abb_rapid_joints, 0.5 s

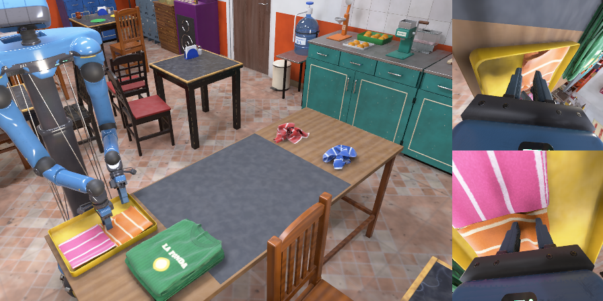R joints -22 19 75 0 -94 -68, 519 -36 820, 0 0 -100, -100 0 0, 34. L joints -20 -16 111 -4 -54 -72, 460 89 850, 63 -17 -76, 77 0 64, 26. Torso joints 721. Base. Camera 1772 -310 1981, -65 52 -56, 64 76 -3
T_ROB_R: MoveAbsJ [-22.3,19.2,75.3,-0.2,-94.4,-67.7], vmax, fine, tool0;
T_ROB_R: g_MoveTo 33.6;
T_ROB_L: MoveAbsJ [-20.3,-16.1,111.4,-4.1,-54.5,-72.0], vmax, fine, tool0;
T_ROB_L: g_MoveTo 25.6;
Set_torso [720.8];
Set_base [0.0,0.0,0.0];

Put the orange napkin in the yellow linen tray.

T_ROB_R: MoveAbsJ [-22.6,17.7,77.4,0.0,-95.0,-67.5], vmax, fine, tool0;
T_ROB_R: g_MoveTo 47.9;
